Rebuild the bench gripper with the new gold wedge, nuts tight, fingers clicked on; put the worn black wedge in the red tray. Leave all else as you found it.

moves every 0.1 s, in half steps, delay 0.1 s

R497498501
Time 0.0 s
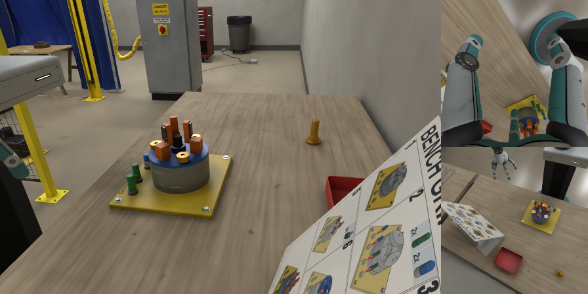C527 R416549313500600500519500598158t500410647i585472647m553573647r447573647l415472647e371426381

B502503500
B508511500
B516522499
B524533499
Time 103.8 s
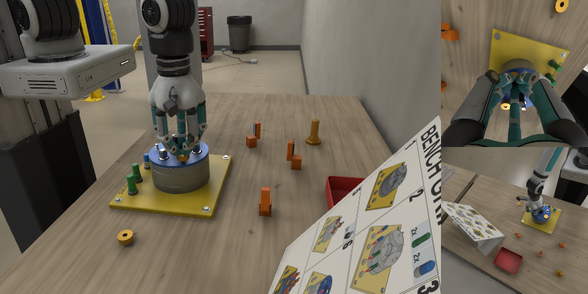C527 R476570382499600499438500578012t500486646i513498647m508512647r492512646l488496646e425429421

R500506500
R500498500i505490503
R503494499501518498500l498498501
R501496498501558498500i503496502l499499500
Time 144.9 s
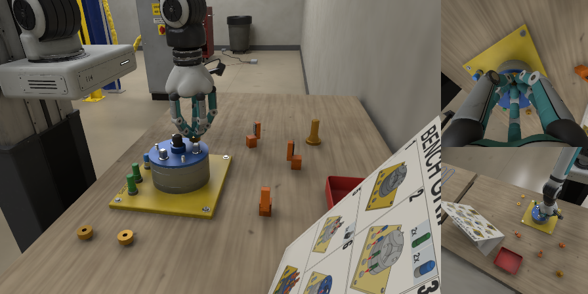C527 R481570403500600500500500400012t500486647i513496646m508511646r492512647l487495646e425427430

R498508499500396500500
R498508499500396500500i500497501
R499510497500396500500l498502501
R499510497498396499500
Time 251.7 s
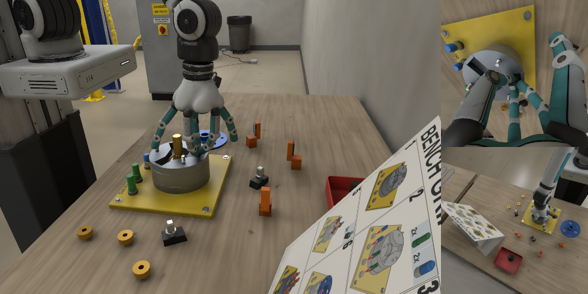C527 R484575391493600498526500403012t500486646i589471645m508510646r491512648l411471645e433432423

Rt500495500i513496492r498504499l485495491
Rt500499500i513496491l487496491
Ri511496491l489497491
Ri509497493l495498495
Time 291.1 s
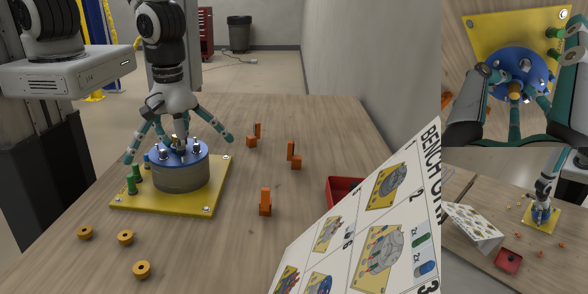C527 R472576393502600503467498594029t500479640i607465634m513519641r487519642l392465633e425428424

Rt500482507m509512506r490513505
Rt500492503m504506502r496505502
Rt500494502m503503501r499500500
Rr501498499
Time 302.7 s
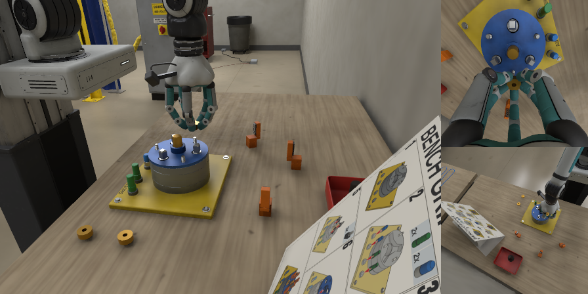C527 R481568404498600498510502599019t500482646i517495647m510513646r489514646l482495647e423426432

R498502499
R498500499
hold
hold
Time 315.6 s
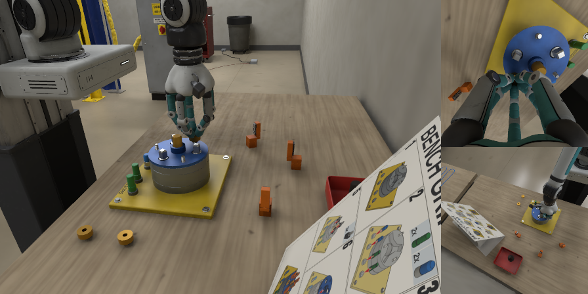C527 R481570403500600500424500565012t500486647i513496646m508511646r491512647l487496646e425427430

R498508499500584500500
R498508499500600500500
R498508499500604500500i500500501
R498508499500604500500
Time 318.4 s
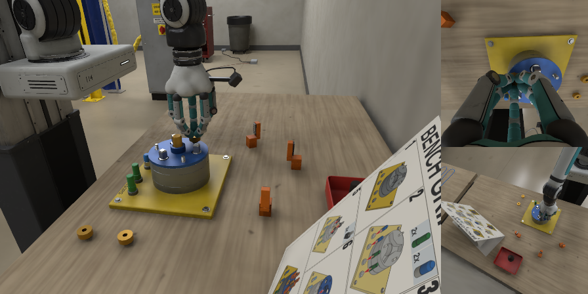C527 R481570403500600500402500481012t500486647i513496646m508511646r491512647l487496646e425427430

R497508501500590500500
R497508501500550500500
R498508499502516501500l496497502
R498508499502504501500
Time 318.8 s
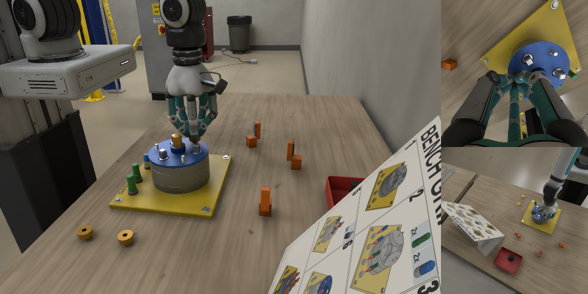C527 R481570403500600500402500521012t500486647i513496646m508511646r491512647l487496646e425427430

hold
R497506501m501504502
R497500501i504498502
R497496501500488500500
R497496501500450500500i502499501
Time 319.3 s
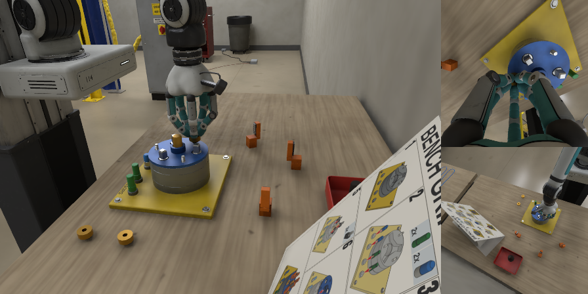C527 R481570403500600500402500520013t500486647i515495648m508513647r491512647l485494647e425427430

R498496499500416500500i498501499m500498499l501501499
R498498499500402500500m500497499l503502499
R498498499500400500500
R496498499500400500500m500498499
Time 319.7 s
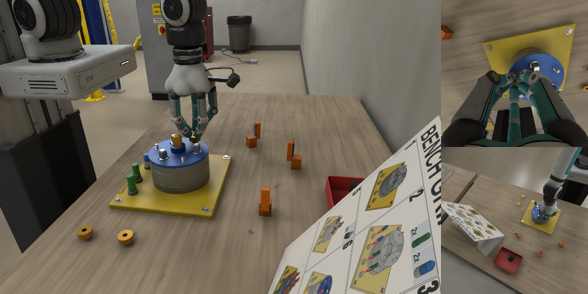C527 R481570403500600500406500467013t500486647i515495647m508513647r491512647l485494647e425427430

R496498499500398500500
R498500499500398500500
R498500499500400500500
R498500499500400500500
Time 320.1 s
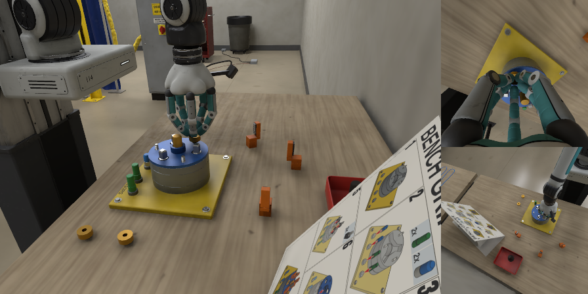C527 R481570403500600500456500410012t500486647i514496647m508511646r491512647l487495647e425427430

R498498499502400501500
R498498499502400501500
R498498499501398498500
R498500499501398498500
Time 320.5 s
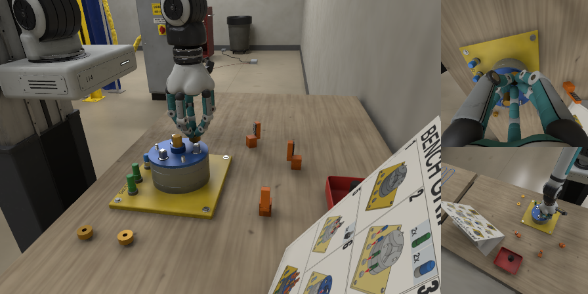C527 R481570403500600500531500405012t500486647i514496647m508511646r491512647l487495647e425427430

R498500499500400500500
R498498499500400500500
R498498499500398500500
R498498499500400500500
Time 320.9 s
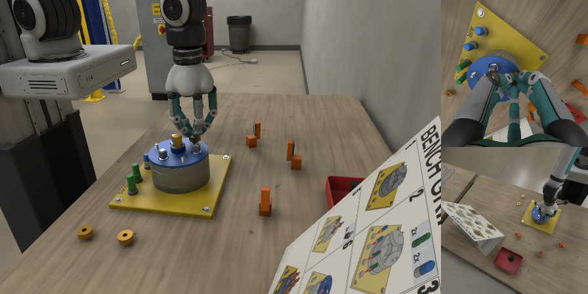C527 R481570403500600500589500455012t500486647i514496647m508511646r491512647l487495647e425427430

R498500499500400500500
R498500499500398500500
R498498499500398500500
R497498501500400500500
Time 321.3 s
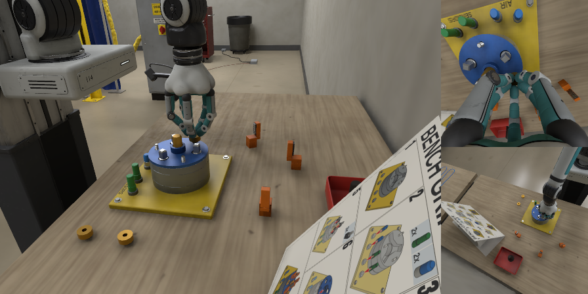C527 R481570403500600500595500531012t500486647i514496647m508511646r491512647l487495647e425427430

R497498501500400500500
R498498499501400498500
R498498499501400498500
R496500499500398500500
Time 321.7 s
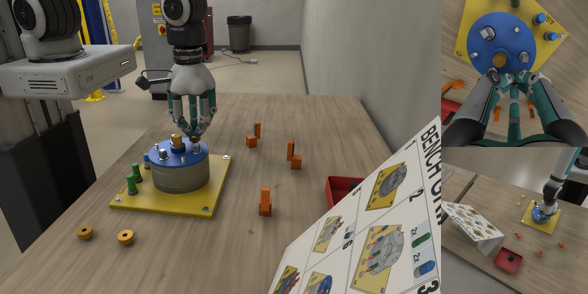C527 R481570403500600500538500593012t500486647i514496647m508511646r491512647l487495647e425427430

R498500499500398500500
R498498499500400500500
R498498499500400500500
R498498499501400498500
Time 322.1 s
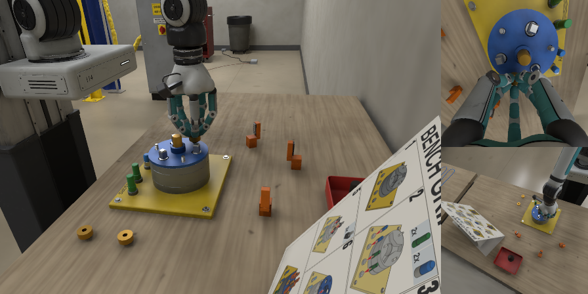C527 R481570403499600500461500592012t500486647i514496647m508511646r491512647l487495647e425427430

R498502499501416498500
R496508499500454500500
R498510499500504500500
R496510500500556500500r501499499
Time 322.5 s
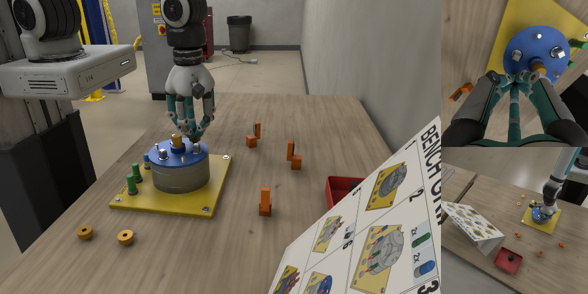C527 R481570403500600500423500564012t500486647i514496647m508511646r491512647l487496646e425427430

R496508500500590500500i499500499
R496508500500602500500i498500499
R496508500499604502500i498501499m499501501l499499501
R496508500501602503500m499502501
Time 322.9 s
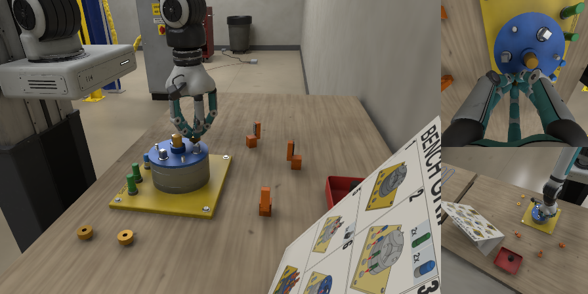C527 R481571403501600500469500595012t500486647i515495647m509510646r491512647l487496646e425427430

R496508500502602501500
R496508500500604500500i497501499l498499501
R496508500499604502500i497502499m499503501
R496508500501604503500
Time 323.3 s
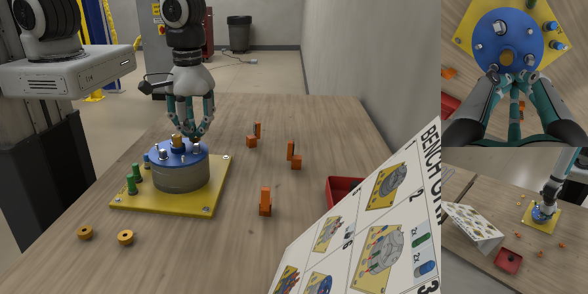C527 R481571403501600499553500585011t500486647i514495647m509510646r491512647l487496646e425427430

R498508499502604501500
R498508499502604501500m499503502
R498508499500604500500i497502498
R498508499500604500500m499504502r501499500
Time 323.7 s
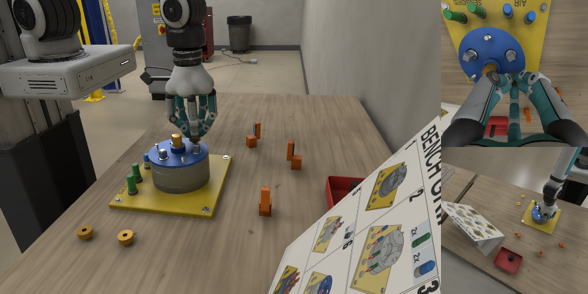C527 R481571403500600500597500523011t500486647i514495647m508510646r491512647l487496646e425427430

R496508499502604501500
R496508499502604501500i497502498m499505502
R496508499500604500500l499498502
R496508499500602500500r501499499
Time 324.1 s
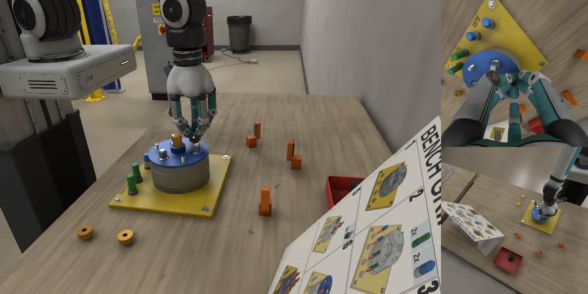C527 R481571403500600500585500448011t500486647i514495647m508510646r491512647l487496646e425427430

R496508499502602501500m499506502
R498510499502604501500
R498510499502604501500i496502497
R498510499500604500500l498498502
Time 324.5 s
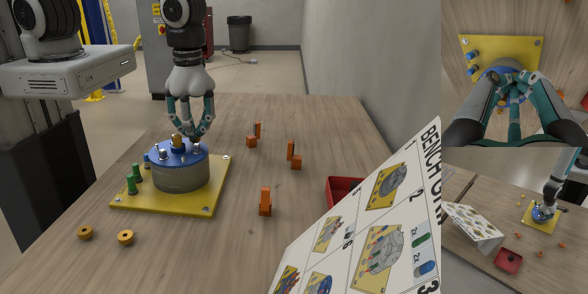C527 R481571403500600500534500406011t500486647i514496647m508510646r491512647l487496646e425427430

R498510499500604500500m500506502
R496510499500604500500l497498502
R496510499500604500500i498500499
R498510499500604500500i501499501
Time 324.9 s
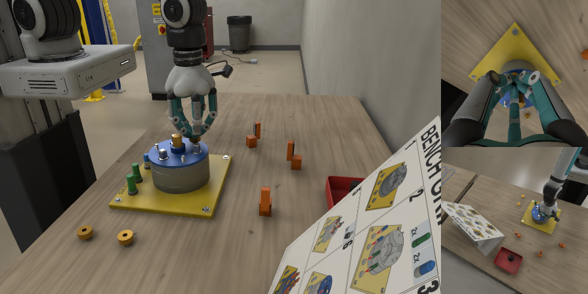C527 R481571403500600500449500414011t500486647i512497645m507511646r492511647l488496646e426427430

R498510499500604500500m501506502
R496510499500604500500
R496510499500604500500i501499501
R496510499500604500500
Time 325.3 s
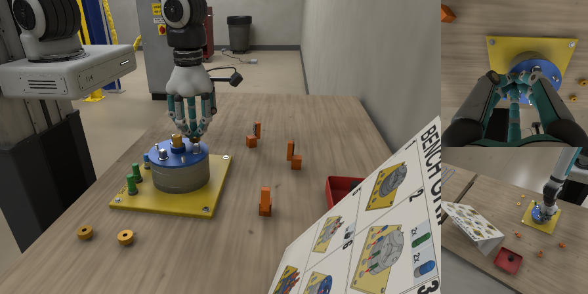C527 R481571403500600500406500465011t500486647i512496646m507511646r492512647l487496646e426427430

R496508499500584500500l496497502
R496508499500542500500m502505503
hold
Ri501500501l496497502
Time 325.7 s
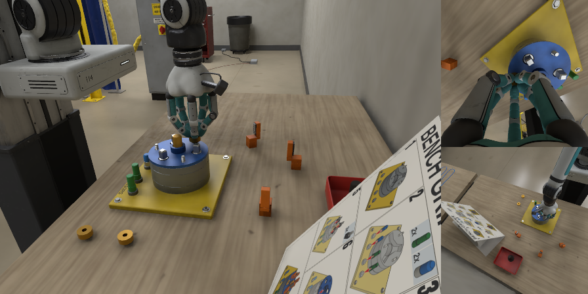C527 R481571403500600500402500521012t500486647i512496646m507512646r492512647l487496646e425427430

hold
R498506499i502500501
R498500499m503505503
R496496499500482500500
R496496499500442500500m503504502l499499501
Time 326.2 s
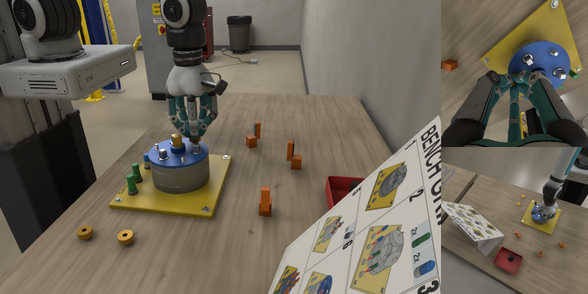C527 R481571403500600500402500519013t500486647i514496647m508513648r492511647l485494648e425427430

R497496501500412500500i499500500m500498499l502502499
R497498501500402500500i499500500m499496498
R498500499500400500500l502502499
R498500499500398500500
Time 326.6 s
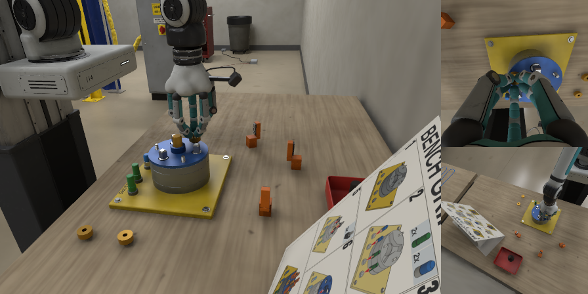C527 R481570403500600500416500447012t500486647i513496647m509513647r492511646l486495647e425427430

R498498499500398500500
R498498499500400500500
R498498499501400498500
R498500499501400498500
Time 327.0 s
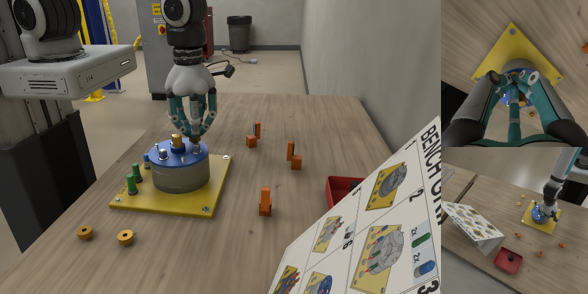C527 R481570403500600500478500402012t500486647i513496647m509512647r492511646l486496647e425427430

R496500499500400500500
R498498499500398500500
R498498499500398500500
R498498499500400500500
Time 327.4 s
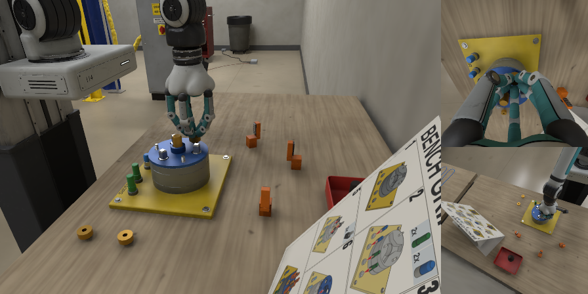C527 R481570403500600500553500415012t500486647i513496647m509512647r492511646l486496647e425427430

R498500499500400500500
R498500499500400500500
R498498499500398500500
R498498499500398500500
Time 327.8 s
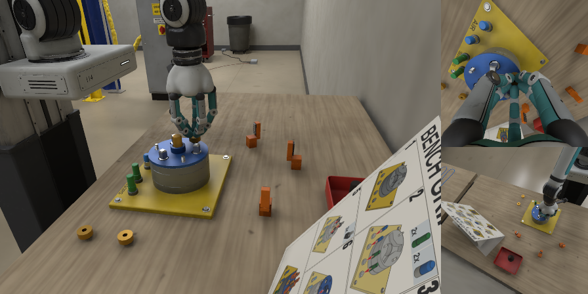C527 R481570403500600500594500467012t500486647i513496647m509512647r492511646l486496647e425427430

R498498499500400500500
R498500499500400500500
R498500499500400500500
R498498499500400500500
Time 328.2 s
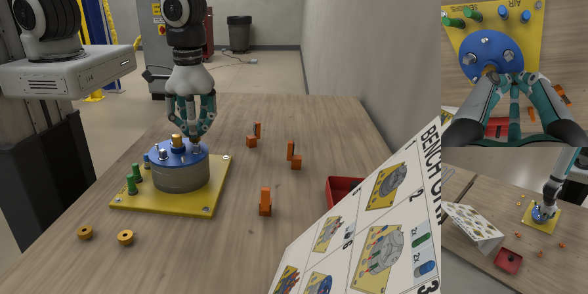C527 R481570403500600500590500543012t500486647i513496647m509512647r492511646l486496647e425427430

R497498501500398500500
R497498501500398500500
R498500499500400500500
R498500499501400498500
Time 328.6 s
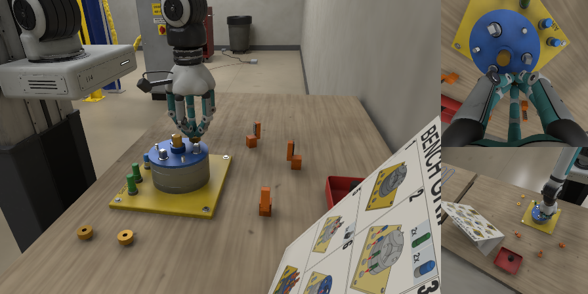C527 R481570403499600500524500597012t500486647i513496647m509512647r492511646l486496647e425427430

R498498499501400498500
R496498499500400500500
R496498499500398500500
R498498499500398500500
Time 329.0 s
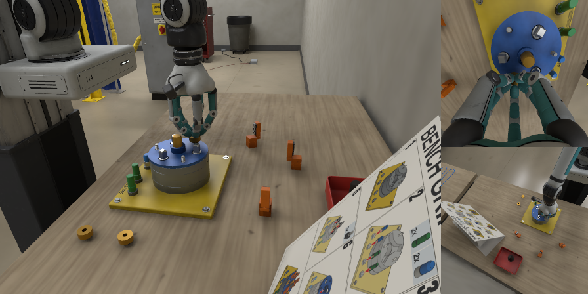C527 R481570403499600500458500591012t500486647i513496647m509512647r492511646l486496647e425427430

R498502499501422498500
R498510499501464498500
R498510499500516500500
R497508501500564500500
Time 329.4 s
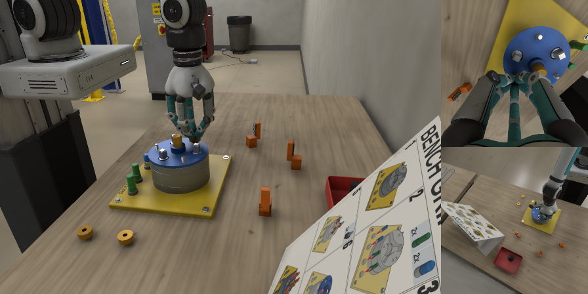C527 R481571403500600500424500565012t500486647i512496646m509512647r492511646l486496647e425427430

R497508501500594500500i501500501r499501501l501500499
R497508501500602500500i502500501l502500499
R497508501500604500500
R497508501500604500500r498501501
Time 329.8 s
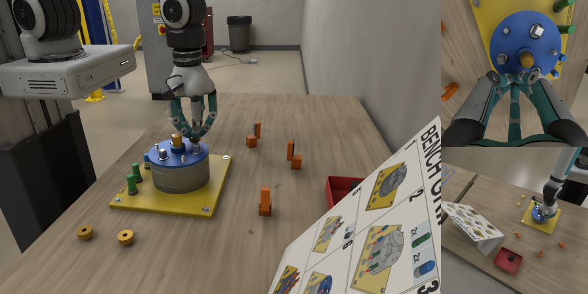C527 R481571403500600500481500598011t500486647i512496646m509512647r493511646l486496647e426427430

R498508499500604500500
R498508499502604501500i502500501
R498508499502604501500r497501502l503500499
R498508499500604500500i503500502
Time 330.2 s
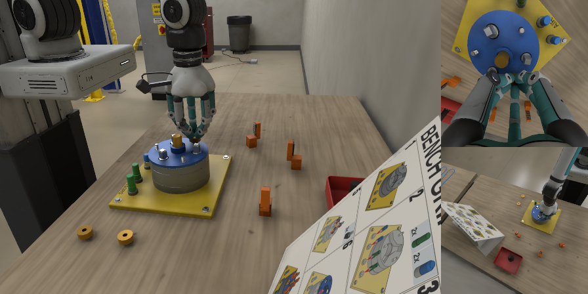C527 R481571403500600500556500583011t500486647i513496646m509512647r493511646l486496647e426427430

R498508499500604500500
R498508499500604500500r496501502
R498508499500602500500
R498508499500602500500
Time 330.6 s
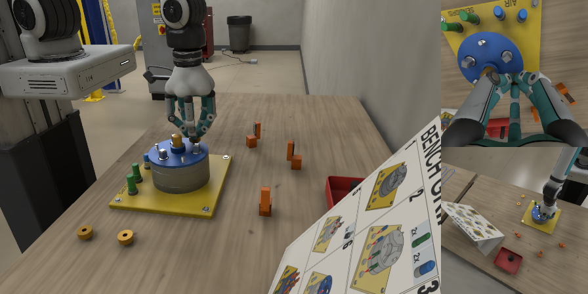C527 R481571403500600500599500510011t500486647i513496646m509512647r493511646l486495647e426427430

R498508499500604500500i503500502r495502502l503500498
R496508499500604500500
R496508499500604500500l503501498
R496508499502604501500
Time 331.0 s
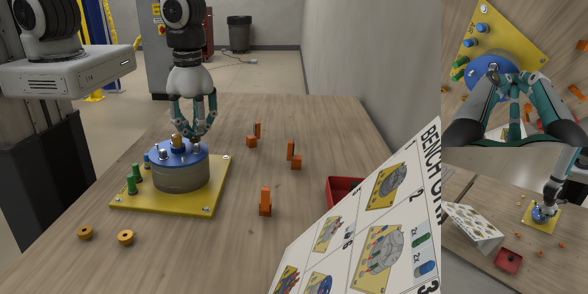C527 R481571403501600500583499445011t500486647i513496646m509512647r493511646l486495647e426427430

R496508499502604501500i504500502r495502502
R496508499499604502500r494503503
R496508499499604502500
R496508499500602500500
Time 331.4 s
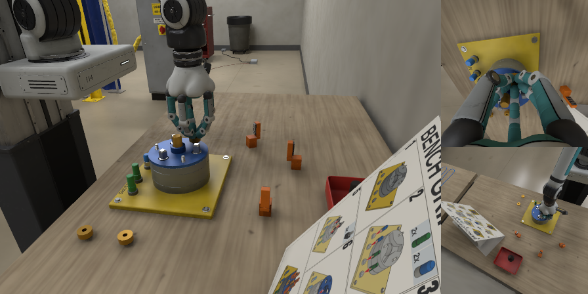C527 R481571403500600500511500401011t500486647i513496646m509512647r493511646l486495647e426427430

R496508499500602500500i504500503l504501498
R496508499502604501500l504502498
R496508500502604501500r494504503
R496510500499604502500i505499503r494504503
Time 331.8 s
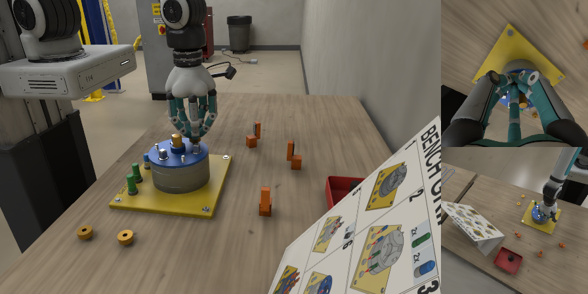C527 R481571403501600500438501422011t500486647i512496646m509512647r492511646l486495647e426427430

R496510500499604502500
R496510500502604501500i506499503r494504503
R496510500502604501500
R496510500502604501500l505502498
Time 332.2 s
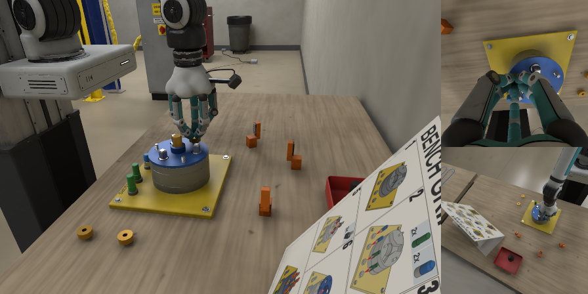C527 R481571403501600500402501479012t500486647i512496646m509512647r492511646l486496647e426427430

R496510500500576500500
R496510500499534502500r493504504
Ri507498503
hold
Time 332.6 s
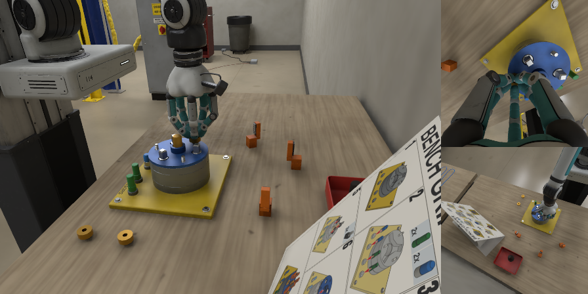C527 R481571403500600499402500522011t500486647i513496646m509512647r493511646l487495647e426427430

Rl505502497
R496506500i507498503
R496498500r492505504l505502497
R496496500502476501500i507497503
R496498499500434500500i500499500r495504502l501500500
R498498499501408498500i496501498r504498498l498499501
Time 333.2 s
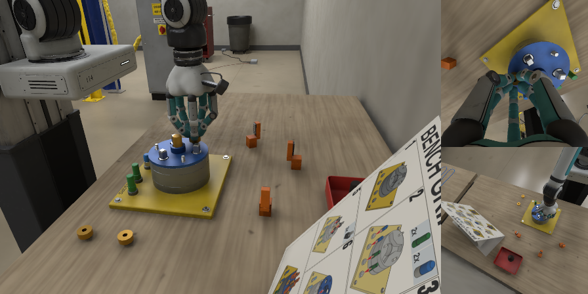C527 R481571403500600500401500514016t500486647i518495649m509512647r486514650l490497645e425427430

R497498501501400498500i495502498r506497497l497499502
R498498499500398500500l498499501
R498498499500398500500
R498500499500400500500r501499499
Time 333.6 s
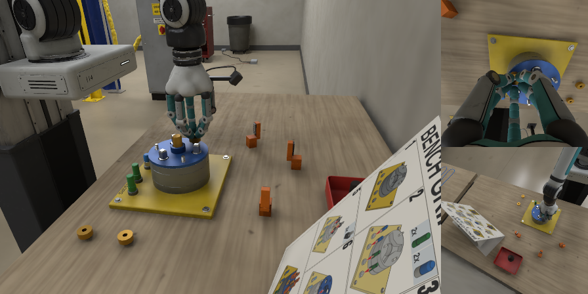C527 R481570403500600500424500435013t500486647i514496647m509512647r491512647l487496647e425427430

R498500499500400500500
R498498499500398500500
R498498499500398500500
R496500499500400500500
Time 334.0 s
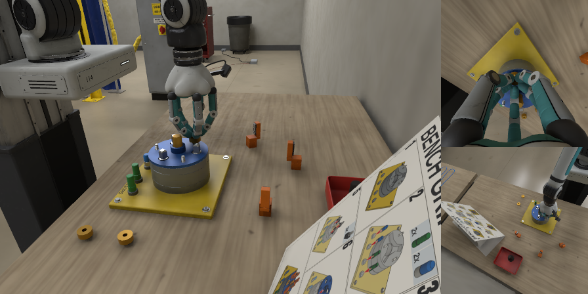C527 R481570403500600500492500400012t500486647i514496647m509512647r491512647l487496647e425427430

R498500499500400500500
R498498499500400500500
R498498499500400500500
R498500499500400500500
